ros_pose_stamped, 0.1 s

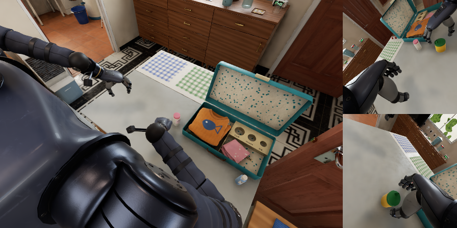R 346 -9 103, 0 0 -100, 88 47 0, 71, tips 15 4 124, 21 90 125, 4 90 125, -13 90 122, -27 88 109. L 377 256 203, 0 0 -100, -80 59 0, 61, tips 15 -9 125, 21 -85 125, 4 -86 126, -12 -85 122, -27 -88 109. Base. Camera 87 -258 765, 47 33 -82, 57 -82 -1
right_pose: {position: {x: 0.3455, y: -0.0089, z: 0.1028}, orientation: {x: -0.516, y: -0.857, z: 0.000, w: 0.001}}
right_gripper: {position: 0.0706}
right_thumb: {thumb_x: 0.0149, thumb_y: 0.0042, thumb_z: 0.1241}
right_index: {index_x: 0.0211, index_y: 0.0897, index_z: 0.1253}
right_middle: {middle_x: 0.0040, middle_y: 0.0898, middle_z: 0.1249}
right_ring: {ring_x: -0.0127, ring_y: 0.0901, ring_z: 0.1217}
right_little: {little_x: -0.0267, little_y: 0.0881, little_z: 0.1094}
left_pose: {position: {x: 0.3774, y: 0.2564, z: 0.2025}, orientation: {x: -0.451, y: 0.893, z: 0.001, w: 0.002}}
left_gripper: {position: 0.0615}
left_thumb: {thumb_x: 0.0149, thumb_y: -0.0088, thumb_z: 0.1248}
left_index: {index_x: 0.0213, index_y: -0.0850, index_z: 0.1255}
left_middle: {middle_x: 0.0036, middle_y: -0.0856, middle_z: 0.1256}
left_ring: {ring_x: -0.0125, ring_y: -0.0855, ring_z: 0.1220}
left_little: {little_x: -0.0270, little_y: -0.0878, little_z: 0.1088}
base: {forward: 0.0000, left: 0.0000, turn_left: 0.000}

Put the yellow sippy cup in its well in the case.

right_pose: {position: {x: 0.3470, y: -0.0096, z: 0.0886}, orientation: {x: -0.516, y: -0.857, z: 0.000, w: 0.001}}
right_gripper: {position: 0.0678}
right_thumb: {thumb_x: 0.0149, thumb_y: 0.0057, thumb_z: 0.1241}
right_index: {index_x: 0.0211, index_y: 0.0887, index_z: 0.1253}
right_middle: {middle_x: 0.0040, middle_y: 0.0896, middle_z: 0.1249}
right_ring: {ring_x: -0.0126, ring_y: 0.0900, ring_z: 0.1217}
right_little: {little_x: -0.0275, little_y: 0.0917, little_z: 0.1080}
left_pose: {position: {x: 0.3772, y: 0.2566, z: 0.2025}, orientation: {x: -0.451, y: 0.893, z: 0.001, w: 0.002}}
left_gripper: {position: 0.0617}
left_thumb: {thumb_x: 0.0149, thumb_y: -0.0085, thumb_z: 0.1247}
left_index: {index_x: 0.0213, index_y: -0.0849, index_z: 0.1255}
left_middle: {middle_x: 0.0037, middle_y: -0.0858, middle_z: 0.1257}
left_ring: {ring_x: -0.0124, ring_y: -0.0853, ring_z: 0.1220}
left_little: {little_x: -0.0270, little_y: -0.0868, little_z: 0.1088}
base: {forward: 0.0000, left: 0.0000, turn_left: 0.001}
